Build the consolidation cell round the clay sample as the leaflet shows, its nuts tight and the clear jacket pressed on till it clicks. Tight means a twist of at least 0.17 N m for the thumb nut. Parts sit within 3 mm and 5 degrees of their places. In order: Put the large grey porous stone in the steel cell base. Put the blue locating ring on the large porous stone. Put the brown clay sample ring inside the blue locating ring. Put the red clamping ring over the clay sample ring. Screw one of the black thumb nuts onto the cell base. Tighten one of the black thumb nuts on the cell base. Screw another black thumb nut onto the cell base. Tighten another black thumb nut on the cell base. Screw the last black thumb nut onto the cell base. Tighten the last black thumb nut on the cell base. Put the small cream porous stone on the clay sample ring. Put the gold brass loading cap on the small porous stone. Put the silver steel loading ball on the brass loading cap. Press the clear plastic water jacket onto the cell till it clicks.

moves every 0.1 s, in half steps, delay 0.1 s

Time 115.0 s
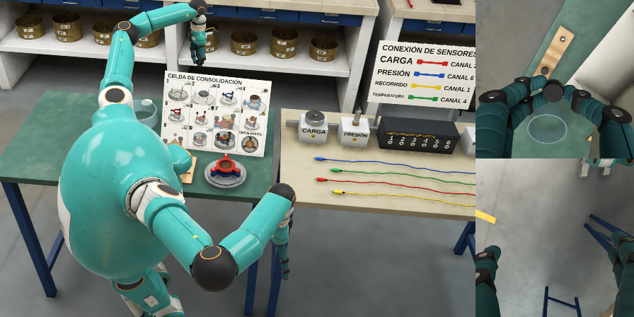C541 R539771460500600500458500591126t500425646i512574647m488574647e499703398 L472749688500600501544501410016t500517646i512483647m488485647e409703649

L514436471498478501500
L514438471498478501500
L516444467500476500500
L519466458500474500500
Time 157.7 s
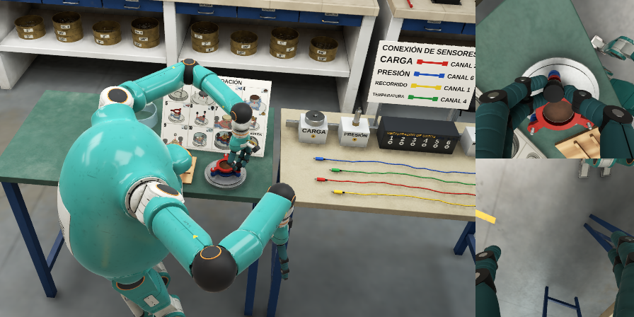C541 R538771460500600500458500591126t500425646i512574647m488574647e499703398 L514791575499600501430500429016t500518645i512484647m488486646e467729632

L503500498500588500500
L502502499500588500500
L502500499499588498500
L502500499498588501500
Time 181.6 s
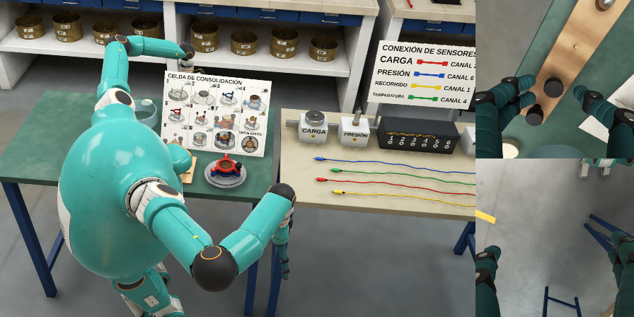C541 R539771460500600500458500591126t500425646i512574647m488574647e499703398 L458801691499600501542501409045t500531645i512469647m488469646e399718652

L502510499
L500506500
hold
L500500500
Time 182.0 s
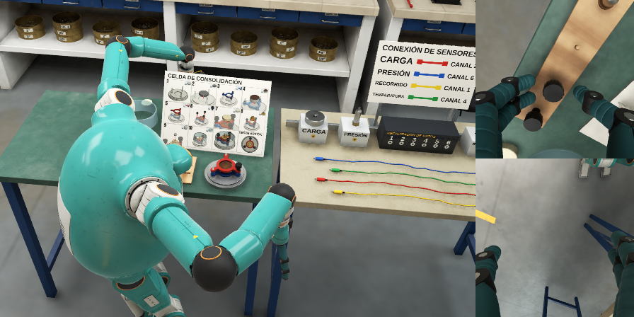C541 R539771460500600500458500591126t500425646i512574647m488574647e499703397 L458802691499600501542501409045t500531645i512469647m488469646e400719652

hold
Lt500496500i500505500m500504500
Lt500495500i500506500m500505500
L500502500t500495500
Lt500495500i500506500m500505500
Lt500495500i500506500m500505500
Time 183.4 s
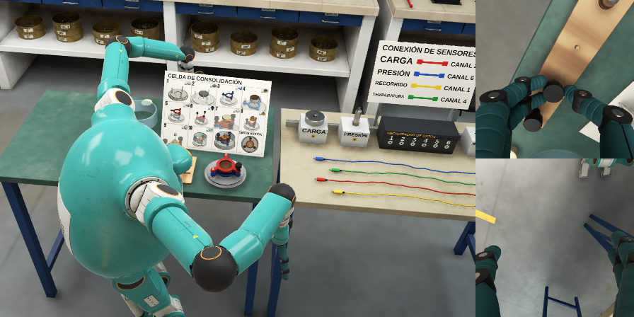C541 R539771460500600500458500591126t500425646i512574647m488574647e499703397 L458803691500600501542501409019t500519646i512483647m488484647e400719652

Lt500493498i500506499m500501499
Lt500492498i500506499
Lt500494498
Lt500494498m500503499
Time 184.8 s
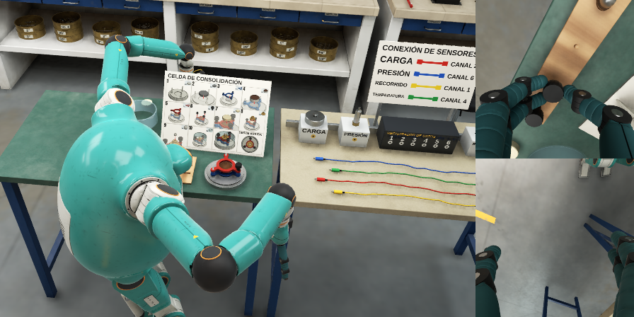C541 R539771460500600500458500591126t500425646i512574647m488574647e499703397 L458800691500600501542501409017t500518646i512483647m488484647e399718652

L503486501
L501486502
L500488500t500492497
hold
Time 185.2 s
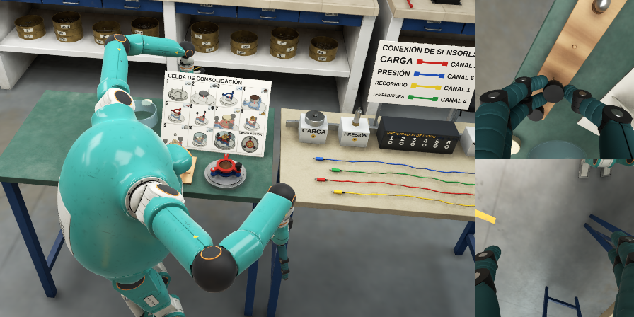C541 R539771460500600500458500591126t500425646i512574647m488574647e499703397 L459797691500600501542501409016t500518646i512484647m488485646e399717651

L500498500
hold
hold
L499464498500492500500
L499428498499482498500
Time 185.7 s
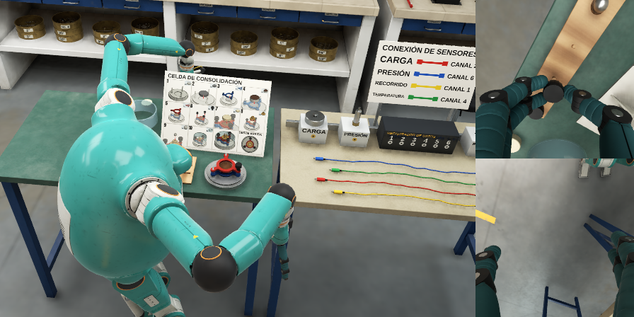C541 R539771460500600500458500591126t500425646i512574647m488574647e499703397 L458796690499600500543501410016t500518646i512484647m488484646e399717651

L499414498499478498500
L499418498500478500500
L500418500500478500500
L500420500498476501500
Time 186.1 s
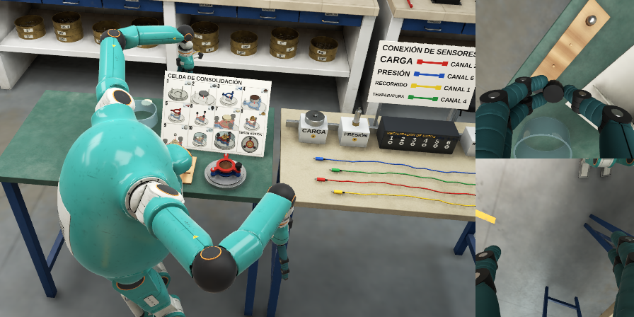C541 R538771460500600500458500591126t500425646i512574647m488574647e499703397 L458778690500600501557500418016t500518646i512484647m488484646e396712650

L500418500498476501500
L499416498500478500500
L499416498500478500500
L499418496500476500500
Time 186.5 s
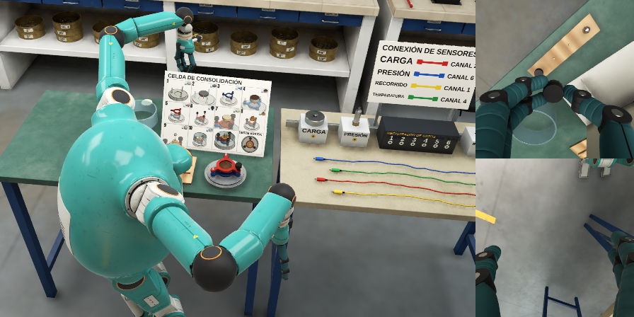C541 R539771460500600500458500591126t500425646i512574647m488574647e499703398 L458759690500600500571500429016t500518646i512484647m488484646e396709649

L507428485500474500500
L513434476500472500500
L516436470498470501500
L513436469498470501500
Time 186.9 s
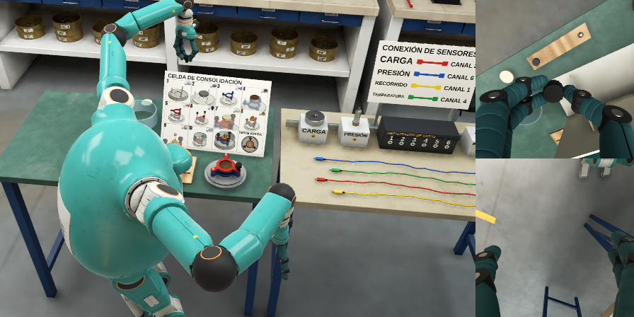C541 R539771460500600500458500591126t500425646i512574647m488574647e499703398 L460743686501600500584500445016t500518646i512484647m488484646e398706649

L512436472500470500500e519482499
L514442471501470502500
L518464459500470500500
L525490444498470501500
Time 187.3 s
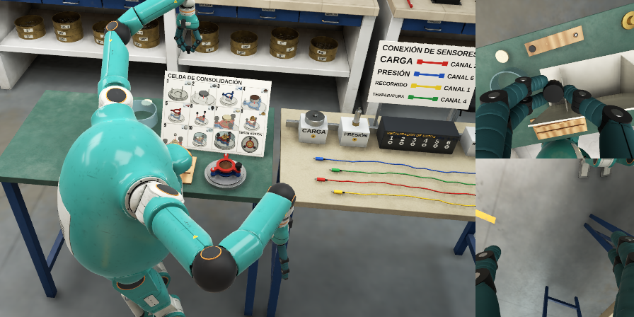C541 R538771460500600500458500591126t500425646i512574647m488574647e499703397 L463730680500600501594500466016t500518646i512484647m488485646e402703649

L526500439498470501500
L526500439500470500500
L526500439500468500500
L528500439499468498500
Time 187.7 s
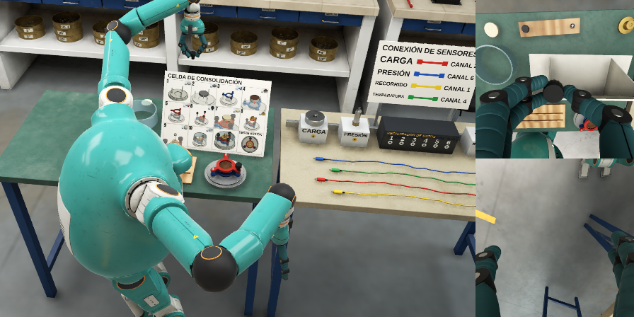C541 R539771460500600500458500591126t500425646i512574647m488574647e499703397 L468730666500600501599500488016t500518646i512484647m488485646e402703648

L528500439499470498500
L529500436498470501500
L528500435498470501500
L528498435500470500500
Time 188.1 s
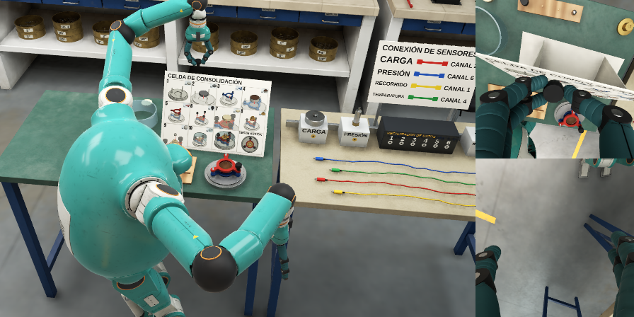C541 R538771460500600500458500591126t500425646i512574647m488574647e499703397 L475730653500600501599500511016t500518646i512484647m488485646e406702649

L527496437500468500500e525490497
L527500440499468498500
L527514447499470498500
L525530456498470501500
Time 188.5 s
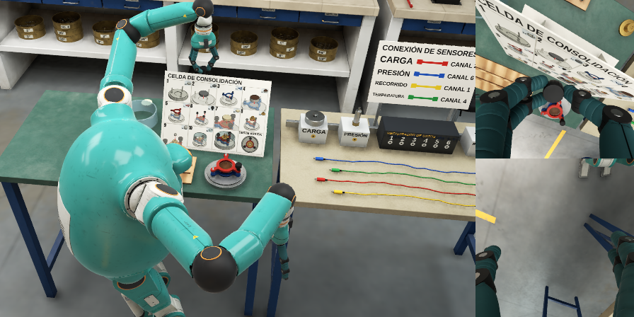C541 R539771460500600500458500591126t500425646i512574647m488574647e499703397 L481730639500600501594499534016t500518646i512484647m488485646e411701648

L522534458498468501500
L521536456500468500500i500509497m500504499
L520536455499468498500
L521534456499468498500
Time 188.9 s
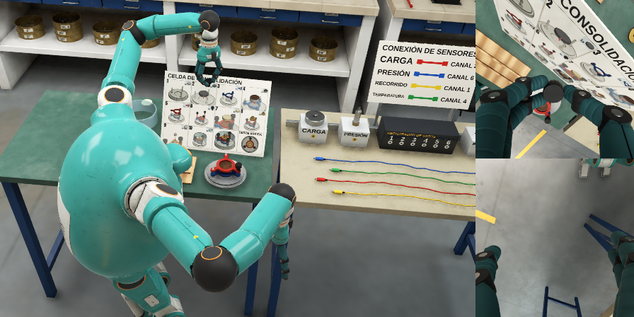C541 R539771460500600500458500591126t500425646i512574647m488574647e499703397 L486738629500600501583500555016t500518646i512484647m488484646e417702649

L524534457500468500500
L524536457500468500500
L524536457500468500500
L522536458500470500500
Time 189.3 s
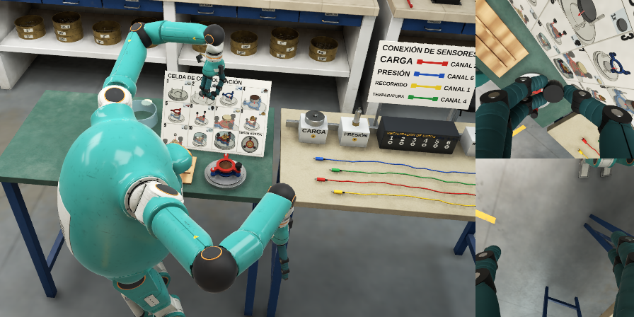C541 R539771460500600500458500591126t500425646i512574647m488574647e499703397 L491745620500600501567500574016t500518646i512484647m488484646e423704648

L521536456497470499500e531502496
L520536459499468498500
L520536459500468500500
L521536456500468500500
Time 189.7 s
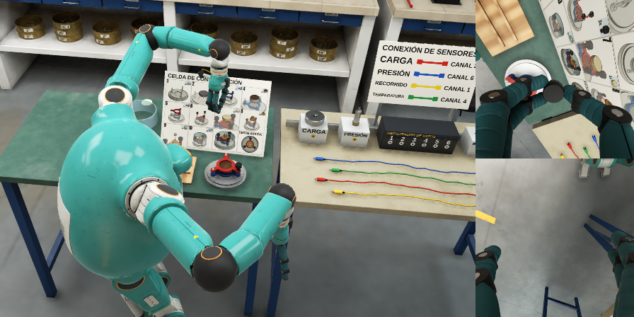C541 R539771460500600500458500591126t500425646i512574647m488574647e500703398 L495754611500600501548500588016t500518646i512484647m488484646e430705648

L523538455500468500500
L523538460500470500500
L517544471499472498500
L510552483497476499500
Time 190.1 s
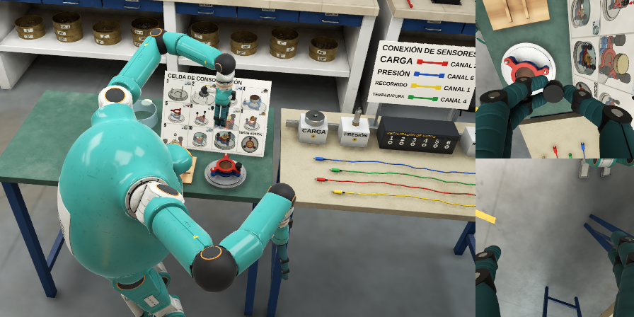C541 R539771460500600500458500591126t500425646i512574647m488574647e499703397 L500762602499600501527500596016t500517646i512484647m488484646e439707645

L506554488498478501500
L506556488498478501500
L508556487498478501500
L508554487498478501500
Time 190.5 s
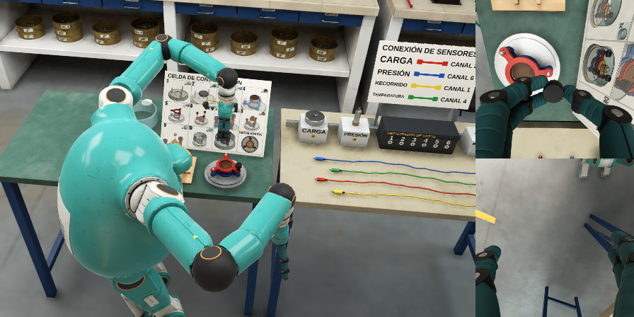C541 R539771460500600500458500591126t500425646i512574647m488574647e499703397 L502774599499600499509501600016t500517646i512484647m488484646e443713645

L508546490500480500500
L503538493500486500500
L502528496500490500500
L502520496500492500500
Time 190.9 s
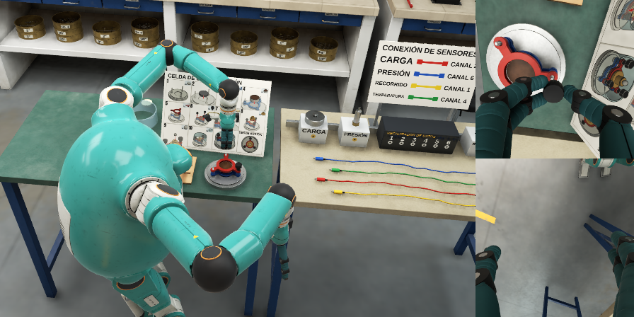C541 R539771460500600500458500591126t500425646i512574647m488574647e499703397 L503784597498600499496501600016t500517646i512484647m488484646e446718645

L503512498499494498500
L503508498
L502504499500498500500
L500502500
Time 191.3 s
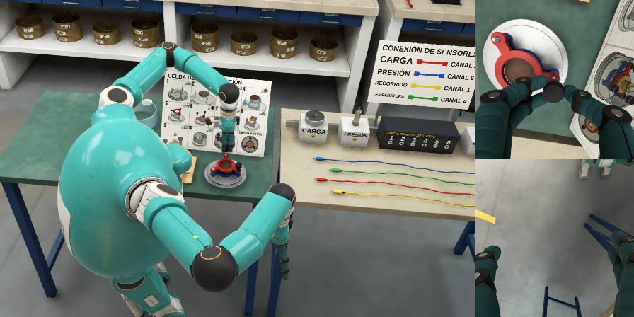C541 R539771460500600500458500591126t500425646i512574647m488574647e499703397 L503786596499600498492502600016t500517646i512484647m488484646e447719645

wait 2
L499502498
L499504498
L497506499
hold
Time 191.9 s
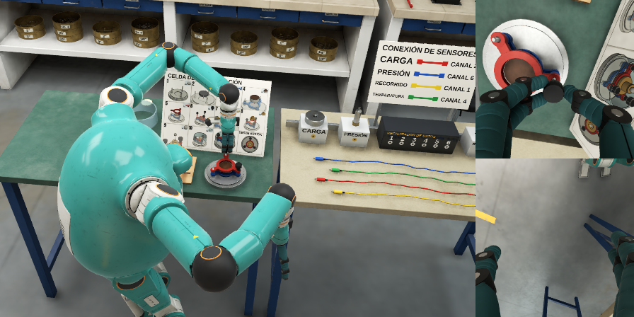C541 R539771460500600500458500591126t500425646i512574647m488574647e499703397 L503787596499600498492502600016t500517646i512484647m488484646e447720644

L500502500
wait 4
L499502498
Le502494499
L500504500
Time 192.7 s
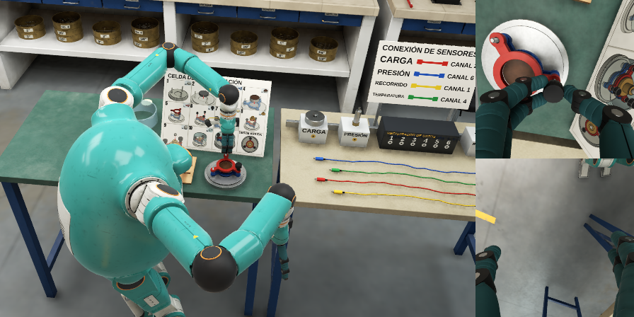C541 R539771460500600500458500591126t500425646i512574647m488574647e499703397 L503788596499600498492502600016t500517646i512484647m488484646e447720644

hold
L500504500
L500504500
L498504501
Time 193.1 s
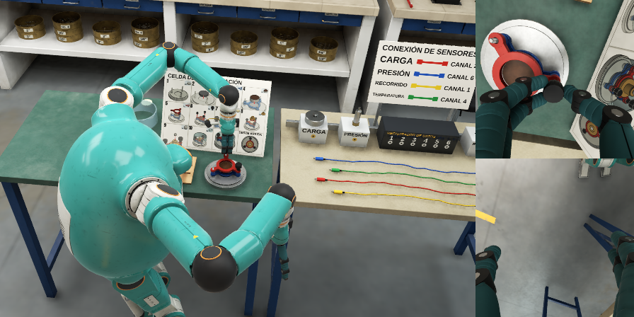C541 R539771460500600500458500591126t500425646i512574647m488574647e499703397 L503788596499600498492502600016t500517646i512484647m488484646e447720644

L498504501
L500504500
L500504500
L500506500
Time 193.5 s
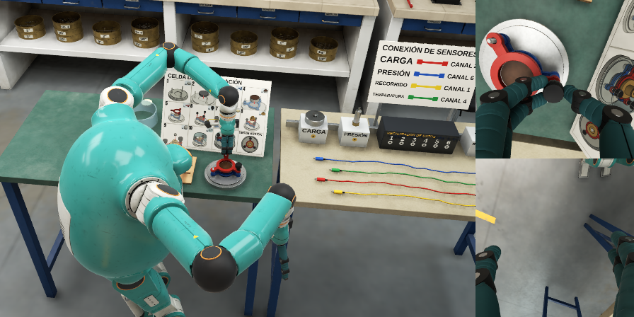C541 R539771460500600500458500591126t500425646i512574647m488574647e499703397 L503789596499600498492502600016t500517646i512484647m488484646e447720644

hold
L500498500
hold
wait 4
L497500499500506500500
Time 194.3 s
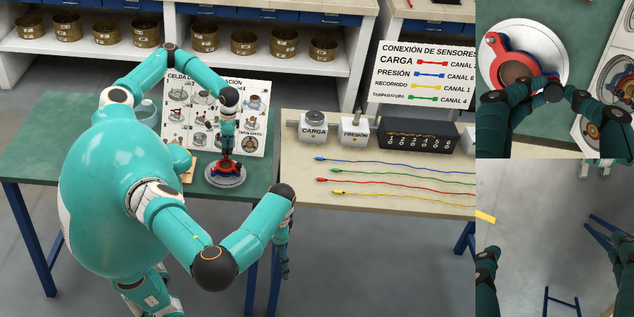C541 R539771460500600500458500591126t500425646i512574647m488574647e499703398 L503790596499600498492502600016t500517646i512484647m488484646e447720644

L497500499500538500500
L500502500500572500500
L500504500501588502500
L500504500501592502500
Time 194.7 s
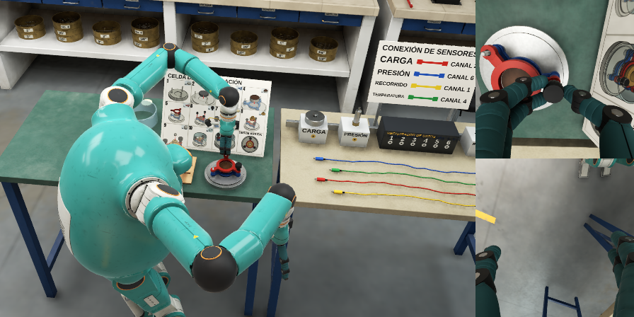C541 R539771460500600500458500591126t500425646i512574647m488574647e499703397 L503790596498600499519502598016t500517646i512484647m488484646e448721644

L500504500500590500500
L500502500500590500500
L502502499500590500500
L502502499500590500500
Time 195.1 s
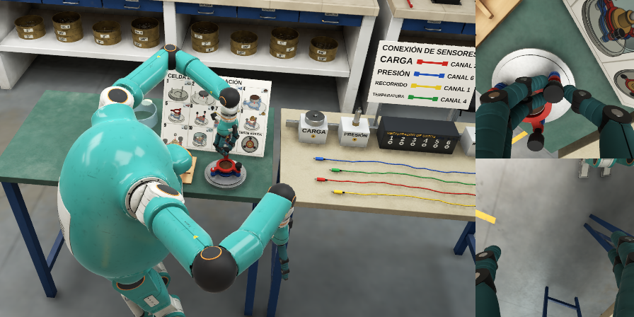C541 R539771460500600500458500591126t500425646i512574647m488574647e499703398 L504790596498600500577502564016t500518646i512484647m488485646e449722644

L501502497500590500500
L501502497500592500500
L501500497500592500500
L501500497500590500500
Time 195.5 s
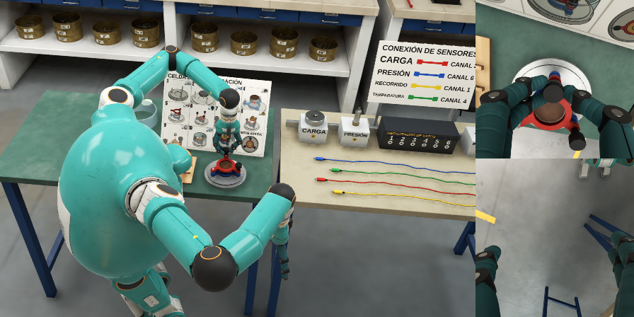C541 R538771460500600500458500591126t500425646i512574647m488574647e499703398 L504790595498600502600502501016t500517645i512484647m488485646e449723644

L501502497500590500500
L499502498500590500500
L499500498499590498500
L499500498499590498500
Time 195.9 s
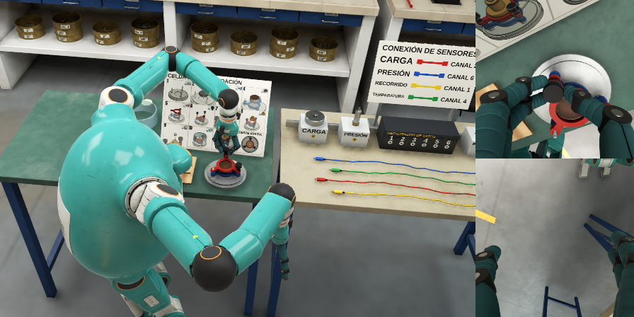C541 R538771460500600500458500591126t500425646i512574647m488574647e499703397 L503790595499600503578502438016t500517645i512484647m488484646e449723644

L499502498500590500500
L499500498500590500500t500493498i500510496
L499500498500590500500
L499502498500590500500
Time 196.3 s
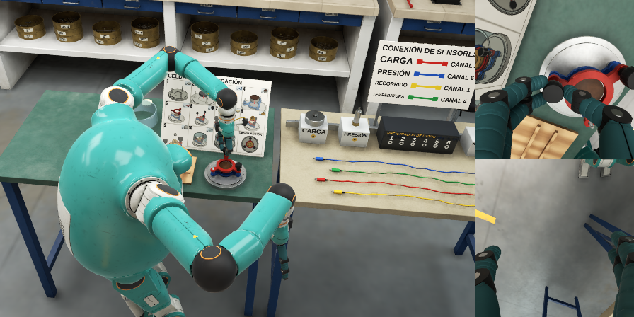C541 R538771460500600500458500591126t500425646i512574647m488574647e499703398 L503790595501600502522502402016t500517645i512484647m488484646e448724645

L499502498500592500500
L499502498500592500500
L499500498500590500500
L499500498498590501500
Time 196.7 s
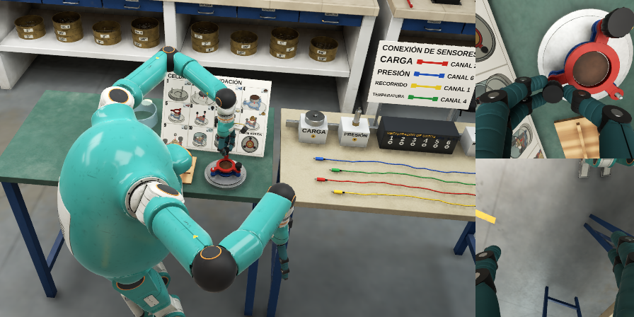C541 R538771460500600500458500591126t500425646i512574647m488574647e499703397 L503790595503600501455502411016t500517646i512484647m488484646e447725645

L499502498498590501500
L499502498500590500500
L499500498500590500500
L499500498500590500500
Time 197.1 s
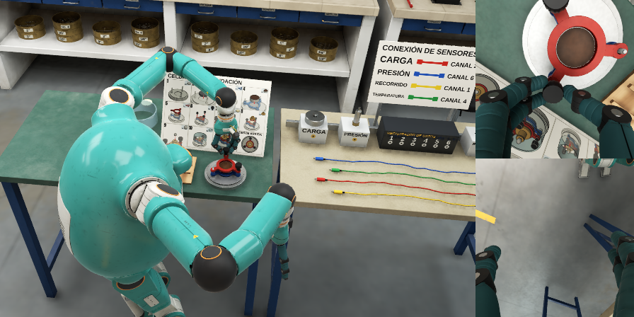C541 R539771460500600500458500591126t500425646i512574647m488574647e499703398 L502790595502600499409502459016t500517646i512484647m488484646e446725645

L499502498498590501500
L499502498498590501500
L499502498500580500500
L499502498500546500500
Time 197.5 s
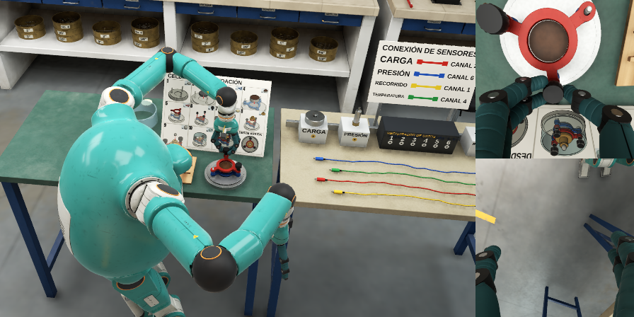C541 R539771460500600500458500591126t500425646i512574647m488574647e499703397 L503790596501600498403502525016t500517646i512484647m488484646e446726646

hold
hold
L500500500500500500500
hold
hold
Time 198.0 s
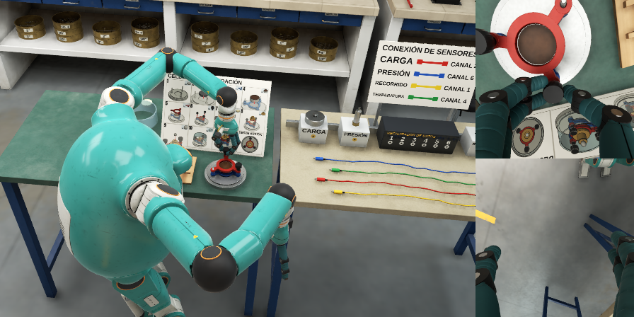C541 R539771460500600500458500591126t500425646i512574647m488574647e499703397 L503790596501600498410502544016t500517646i512484646m488484646e446726646

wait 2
L499500498500456500500t500497499i500505498m500502499
L498502497500412500500t500501500i500501500m500501500
L498502497498396501500t500502500i500498500m500498500
L498502497498396501500t500503500i500497500m500497500
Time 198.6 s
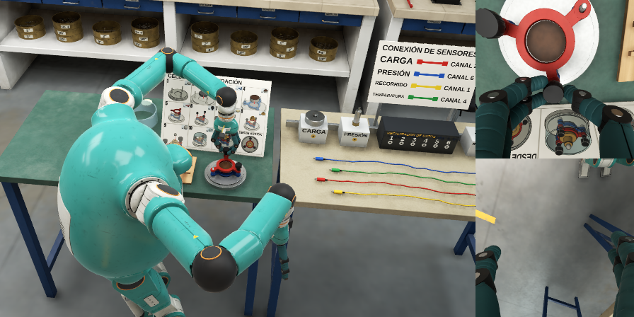C541 R539771460500600500458500591126t500425646i512574647m488574647e499703397 L503790596502600498401502513017t500518646i512484647m488484646e446726646

L499502498500396500500t500503500i500495500m500496500
L501500497500394500500t500506500i500492500m500494500e503494498
L501498497500394500500m500494500
L502498499500394500500i500496500m500496500
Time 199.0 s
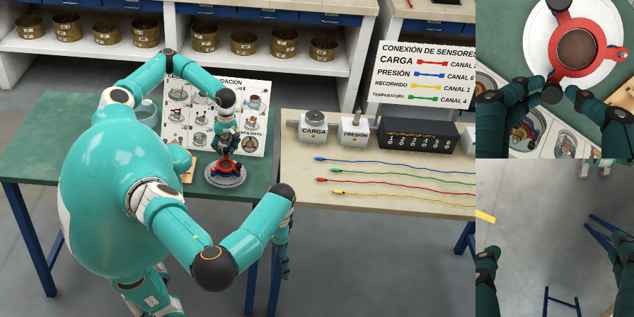C541 R539771460500600500458500591126t500425646i512574647m488574647e499703397 L502790595502600499421502439025t500522646i512479647m488479647e446727645

L502500499500396500500
L503500501500396500500
L503500501500394500500
L502500499500394500500
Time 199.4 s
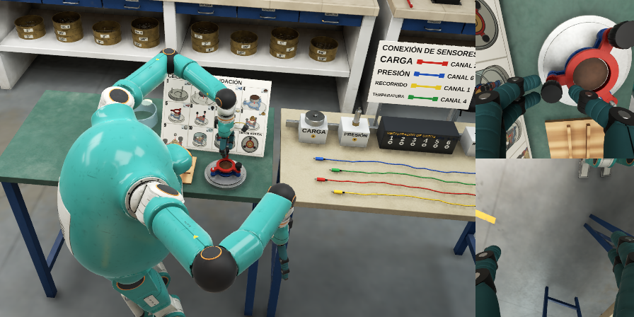C541 R539771460500600500458500591126t500425646i512574647m488574647e499703397 L503790595502600501488502401033t500525646i512475647m488475647e447727645

L502500499500396500500e508496497
L503502501500396500500
L502500503500396500500
L501500502500396500500
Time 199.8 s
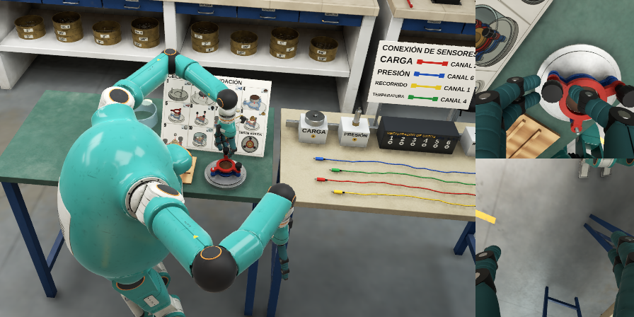C541 R539771460500600500458500591126t500425646i512574647m488574647e499703398 L503790595500600502562502421033t500525646i512475647m488475647e448727644

L501500502500394500500
L499500503500394500500
L499500503500396500500
L499500503500396500500e500496500
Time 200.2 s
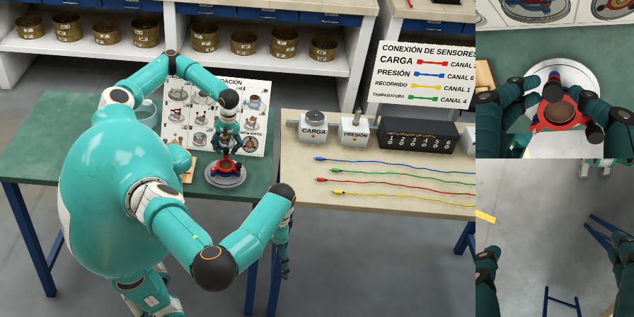C541 R539771460500600500458500591126t500425646i512574647m488574647e499703397 L503790595499600502599501489033t500525646i512475647m488475647e449728644

L501500502500394500500
L501500502500394500500
L498502501500396500500
L498502501500396500500
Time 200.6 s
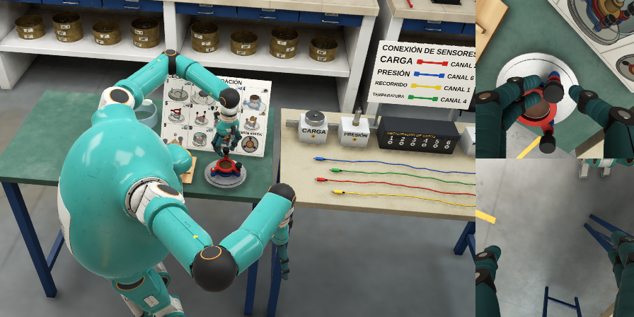C541 R539771460500600500458500591126t500425646i512574647m488574647e499703398 L504790596498600500578501563033t500525646i512475647m488475647e448728644

L498500501500396500500
L498500501498394501500e494494502
L497500499498394501500
L498500501500402500500
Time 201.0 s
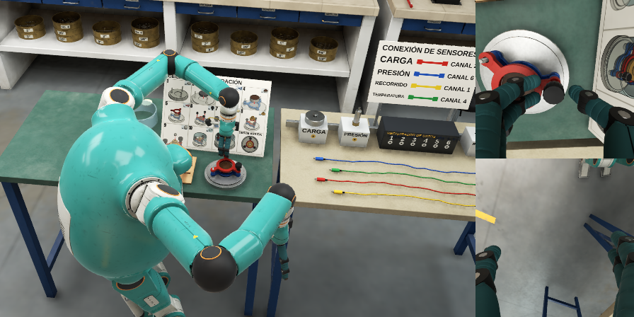C541 R539771460500600500458500591126t500425646i512574647m488574647e499703398 L503790596498600498510502599033t500525646i512475647m488475647e447728645

L498502501500440500500
L500500500500480500500
hold
L500500500500500500500
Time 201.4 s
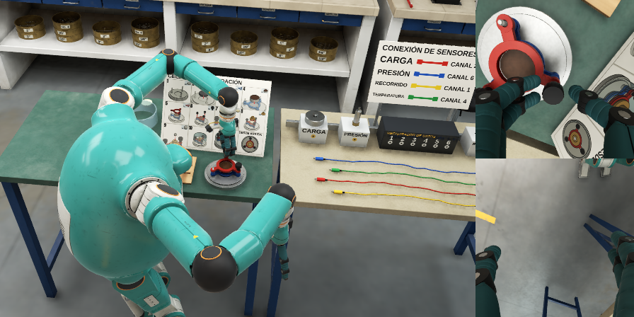C541 R539771460500600500458500591126t500425646i512574647m488574647e499703398 L503790596499600498464502593033t500525646i512475647m488475647e446727645

hold
hold
Le502476499
Le504452495
Le505446494
